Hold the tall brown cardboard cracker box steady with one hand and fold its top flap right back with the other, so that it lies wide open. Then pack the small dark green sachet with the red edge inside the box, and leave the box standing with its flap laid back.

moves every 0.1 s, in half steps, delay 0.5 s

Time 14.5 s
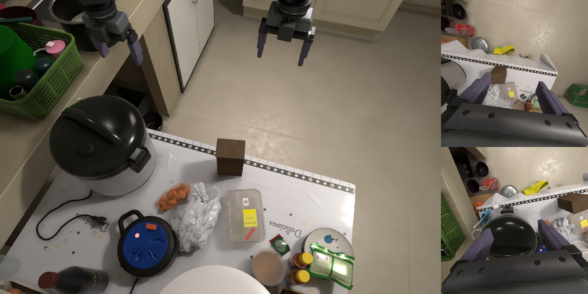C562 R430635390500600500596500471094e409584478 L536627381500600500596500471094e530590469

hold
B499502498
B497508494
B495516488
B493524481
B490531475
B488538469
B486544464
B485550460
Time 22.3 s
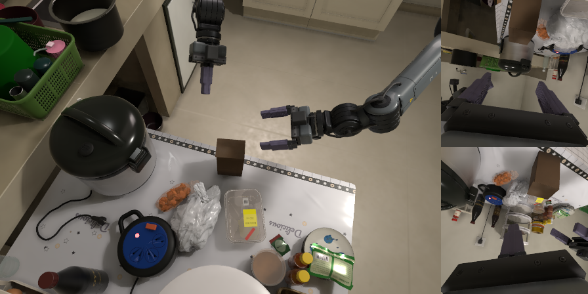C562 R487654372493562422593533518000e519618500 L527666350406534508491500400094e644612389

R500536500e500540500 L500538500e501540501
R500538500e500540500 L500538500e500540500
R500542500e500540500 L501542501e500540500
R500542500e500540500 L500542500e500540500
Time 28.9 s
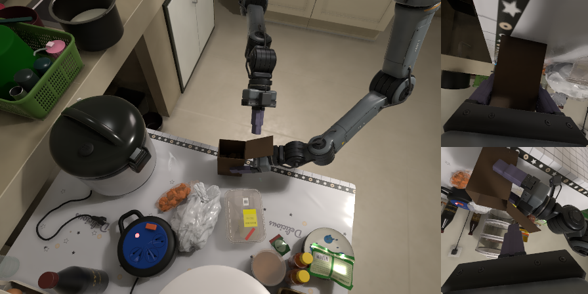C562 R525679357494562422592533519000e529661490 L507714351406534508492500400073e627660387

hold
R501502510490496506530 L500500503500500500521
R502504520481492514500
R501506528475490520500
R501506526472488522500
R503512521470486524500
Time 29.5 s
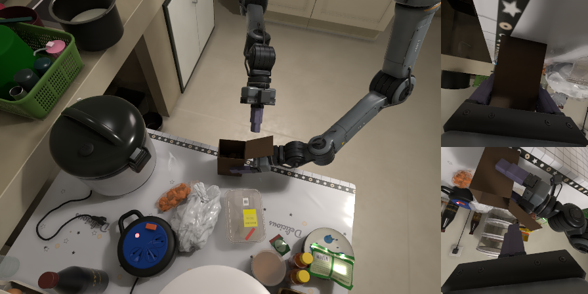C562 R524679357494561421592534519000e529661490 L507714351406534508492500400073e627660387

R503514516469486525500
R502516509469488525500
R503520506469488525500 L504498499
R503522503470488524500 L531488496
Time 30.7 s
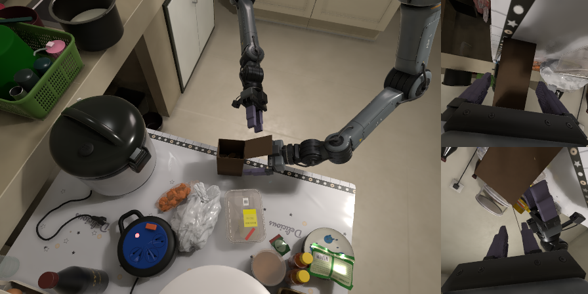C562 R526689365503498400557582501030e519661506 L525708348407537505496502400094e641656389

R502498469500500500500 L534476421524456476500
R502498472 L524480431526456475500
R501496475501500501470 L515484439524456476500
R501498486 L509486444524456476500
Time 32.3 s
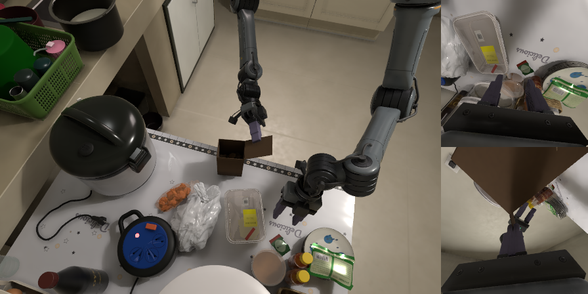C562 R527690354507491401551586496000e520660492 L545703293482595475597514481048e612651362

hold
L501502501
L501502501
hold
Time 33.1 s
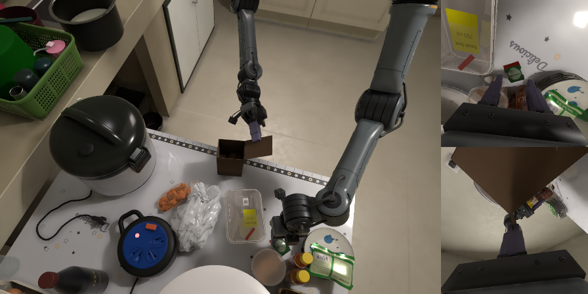C562 R527690354507491401551586496000e520660492 L545718285501599486600500506048e600643353

L502540493499502501500
L500534494
L502528496
L499516499
hold
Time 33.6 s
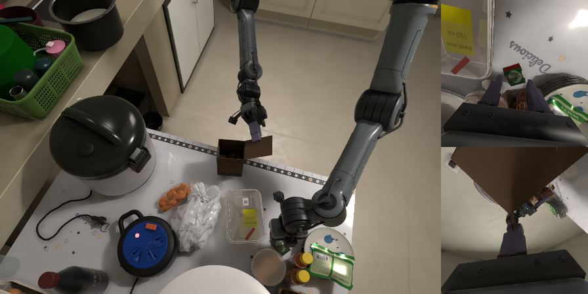C562 R527690354507491401551586496000e520660492 L545725283501599486600500506048e598642351

hold
L503504503501500499490
L503504503501500499490
L503504503499500499490
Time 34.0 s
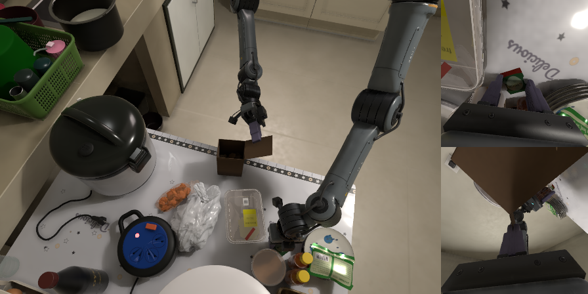C562 R527690354507491401551586496000e520660492 L545732282500599486600501505048e596641350

hold
hold
L503504503501500499500
L503504503501500499497
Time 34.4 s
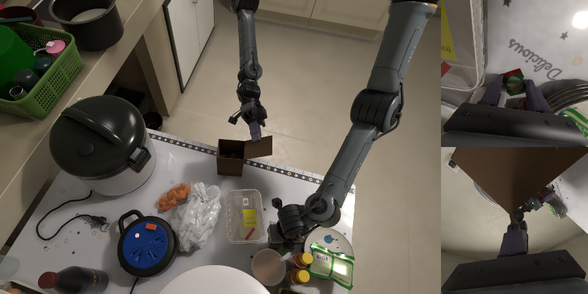C562 R527690354507491401551586496000e520660492 L545732282500599486600501505048e595640350

hold
hold
hold
hold
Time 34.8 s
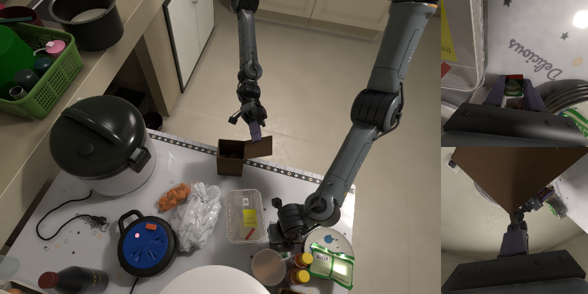C562 R527690354507491401551586496000e520660492 L545732282500599486600501505039e596641350

hold
L503504503501500499490
hold
L503504503499500499497
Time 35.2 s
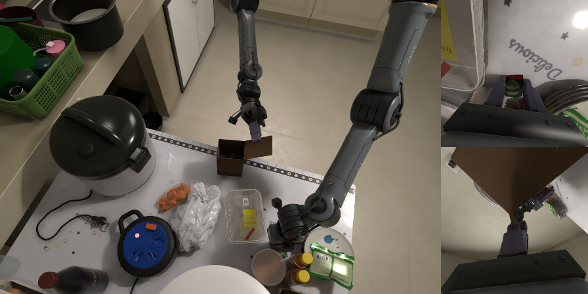C562 R527690354507491401551586496000e520660492 L545732282500599486600501505036e596641350

hold
hold
L503504503501500499500
L503504503501500499490
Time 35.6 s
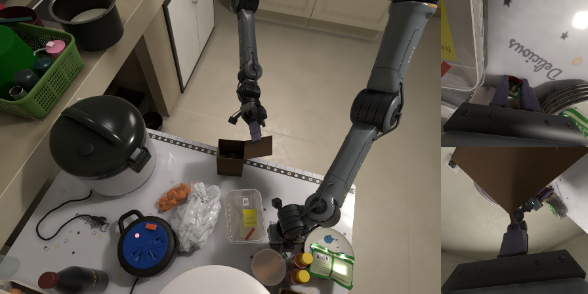C562 R527690354507491401551586496000e520660492 L545732282500599486600501505023e595640350

hold
hold
hold
hold
hold
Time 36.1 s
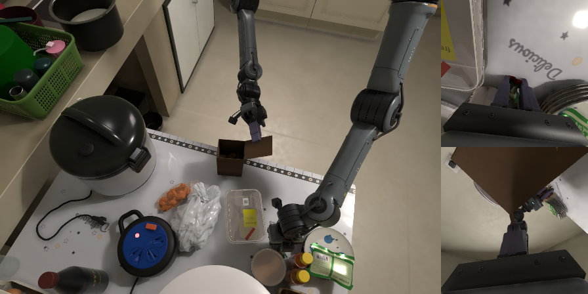C562 R527690354507491401551586496000e520660492 L545732282500599486600500505016e595640350

hold
hold
hold
L502474511
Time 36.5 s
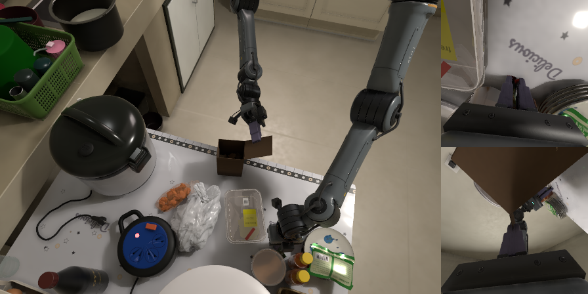C562 R527690354507491401551586496000e520660492 L545732282500599486600500505013e595640350

L503444516
L504438510
L502452509501500499500
L501474504
hold
L500498500
hold
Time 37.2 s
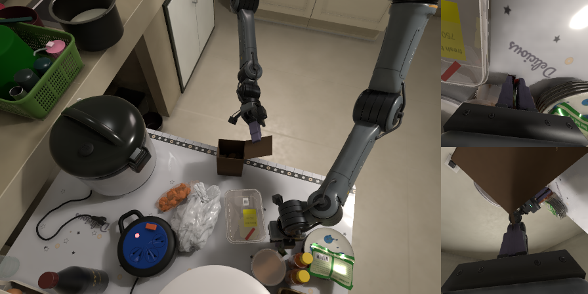C562 R527690354507491401551586496000e520660492 L545724284501599486600500505013e600643352

hold
hold
hold
hold
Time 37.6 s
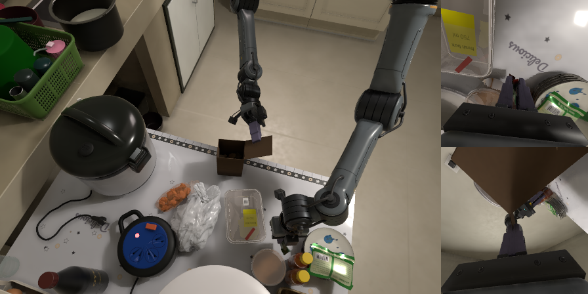C562 R527690354507491401551586496000e520660492 L546719285501599486600500505013e600644353

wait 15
L500500500500500500497
L500500500500500500509
hold
hold
L501500501500500500497
hold
L500500500500500500497
hold
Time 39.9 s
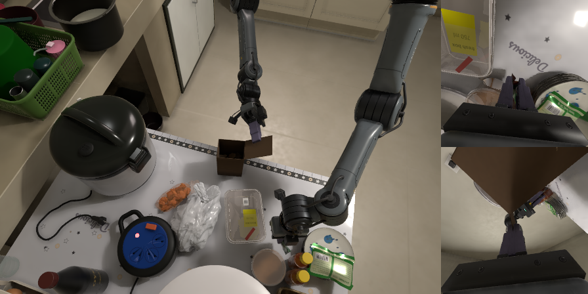C562 R527690354507491401551586496000e520660492 L545719285501599486600500505010e600644353

L500500500
hold
hold
hold
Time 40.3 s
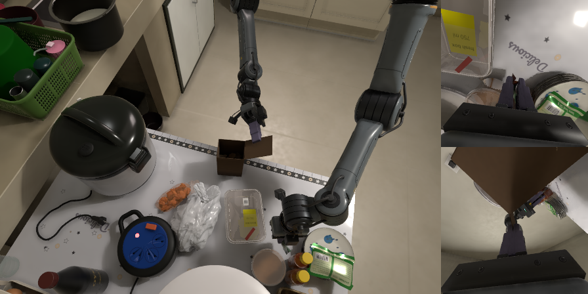C562 R527690354507491401551586496000e520660492 L546719285501599486600500505012e600644353

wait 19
L500468506
L498434513
L489422523500504500500
L478424538500508500500e448524547
L466432558499512501500e425536578
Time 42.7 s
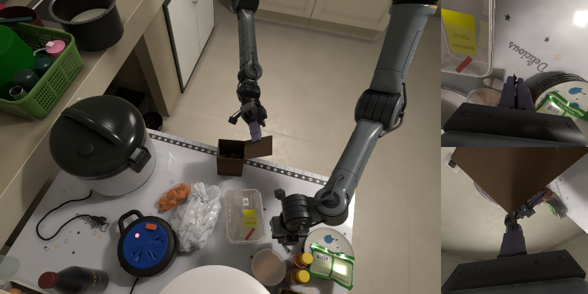C562 R527690354507491401551586496000e520660492 L546719285501599486600500505009e600644353

L459440574497516500500e418536600
L457448581499520499500e428530602
L454450584499520499500e445520595
L452456588499520499500e463514584
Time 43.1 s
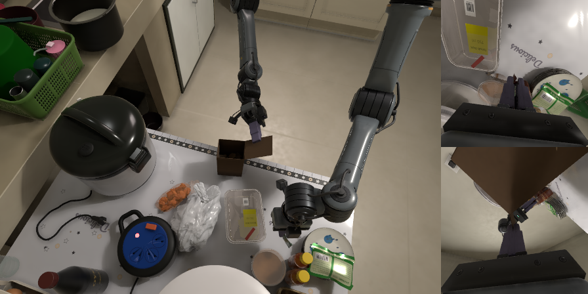C562 R527690354507491401551586496000e520660492 L542701291499599485600501501009e594648360

L449464591499522499500e476512575
L447472590497522500500e493514565
L447480590497522500500e510516556
L448488592497522500500e521516545
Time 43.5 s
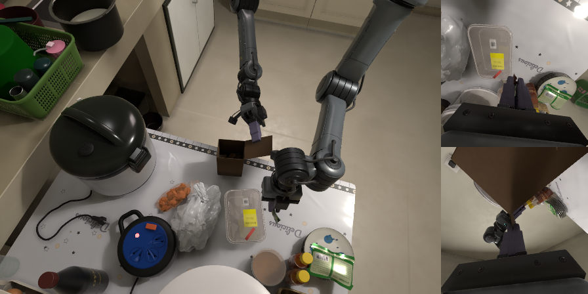C562 R527690354507491401551586496000e520660492 L534691307497599484599501488009e579654381

L447496593499522501500e526514536
L447500590499522501500
L450500585499522501500
L459498568499518501500
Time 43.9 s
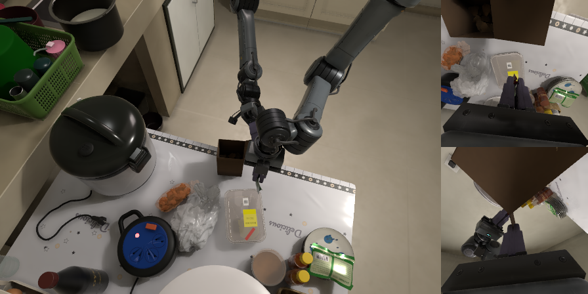C562 R527690354507491401551586496000e520660492 L521684329494598482595500469009e577657396

L472500547499512501500e510504505
L486502523e511504498
Le504500499
L500500500
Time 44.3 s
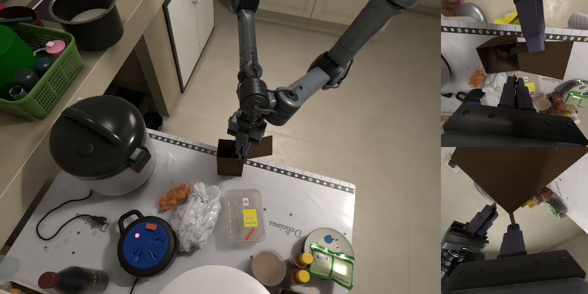C562 R527690354507491401551586496000e520660492 L511683347491598482590500455009e581659403

hold
L500500500501498499500
L500504500501484499500
L499510501501468499500
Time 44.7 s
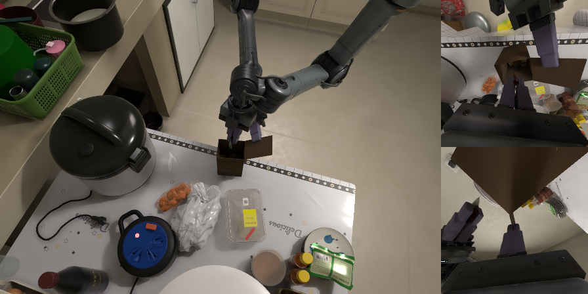C562 R527690354507491401551586496000e520660492 L507683353489598482587500451009e583660404

L500512500501458499500
L499512501501456501500
L499514501501456501500
L499516501503456500500
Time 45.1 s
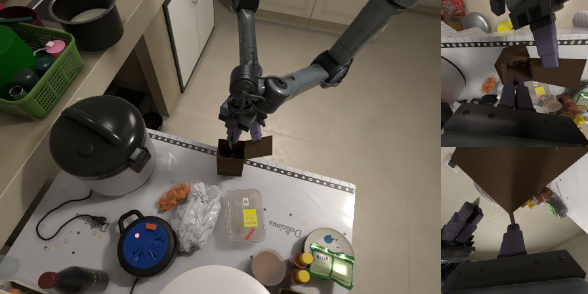C562 R527690354507491401551586496000e520659492 L507684353491598482589500455009e582660403

L499518501504460499500
L499520501504464499500
L499528501506472500500
L500538500510484502500
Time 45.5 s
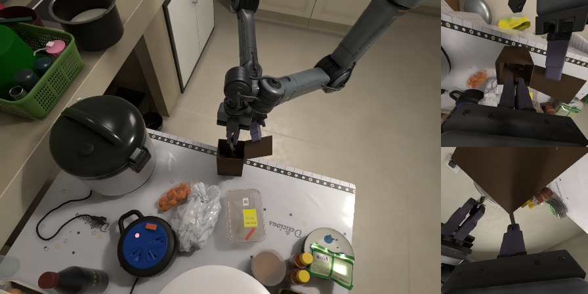C562 R527690354507491401551586496000e520659492 L507687354498598481600500491009e584660398

L500546500513496502500
L500552500513504502500
L499554499513512502500
L499554499513516502500
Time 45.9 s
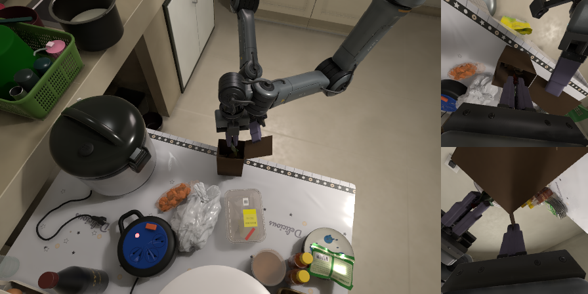C562 R527690354507491401551586496000e520659492 L506693354503599486599500516009e584659395

L499548499510514502500
L500540497507512502500
L500530497
L500522500501502501505
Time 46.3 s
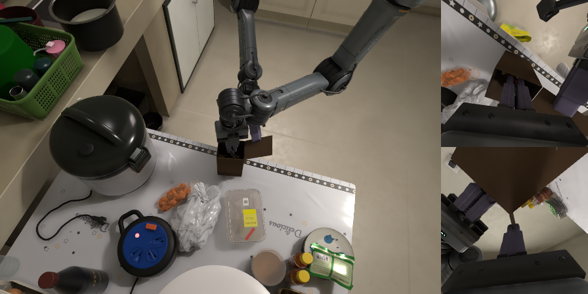C562 R527690354507491401551586496000e520659492 L506704353501600496599499511009e584660397

hold
hold
hold
L500500500500500500504
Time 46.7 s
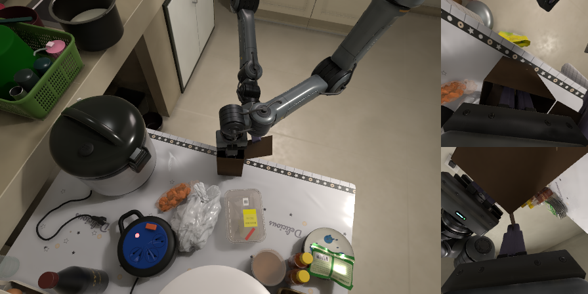C562 R527690354507491401551586496000e520659492 L506712353500600500600500504009e583659396

hold
L500500500500500500505
hold
L500500500500500500504
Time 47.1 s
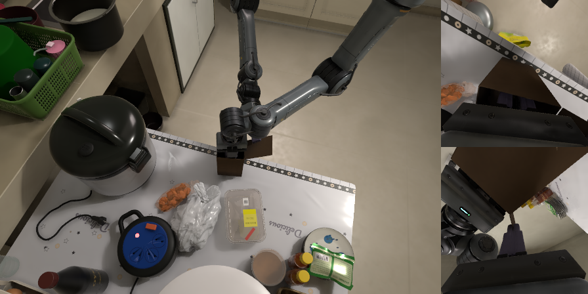C562 R527690354507491401551586496000e520659492 L506713353500600500600500504018e584659396

hold
L500500500500500500505
hold
L500500500500500500504
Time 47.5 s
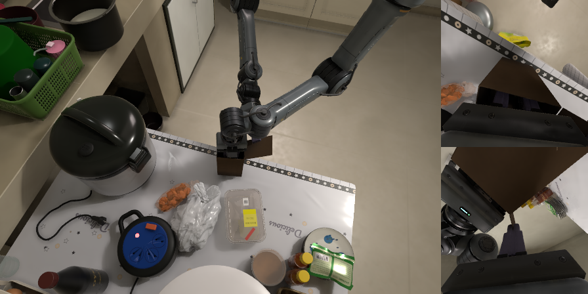C562 R527690354507491401551586496000e520659492 L506713353500600500600500504027e584659396

hold
L500500500500500500505
hold
L500500500500500500504
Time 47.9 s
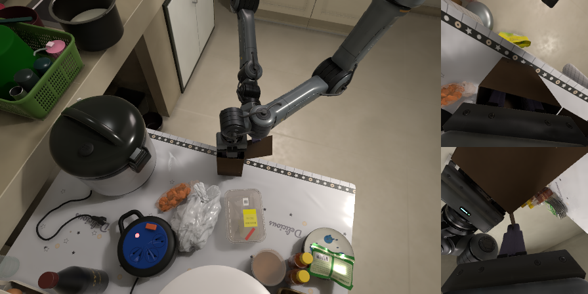C562 R527690354507491401551586496000e520659492 L506713353500600500600500504036e584659396

hold
hold
hold
hold
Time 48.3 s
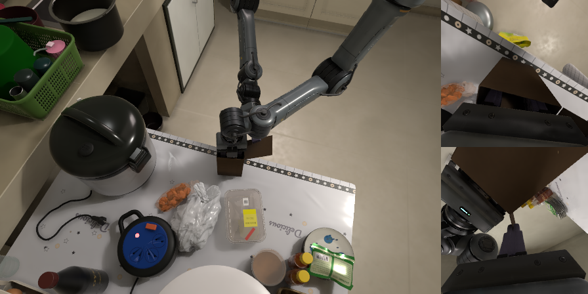C562 R527690354507491401551586496000e520659492 L506713353500600500600500504045e584659396

hold
L500474500496500498500
L500446500492500500500
L500432500489500499500
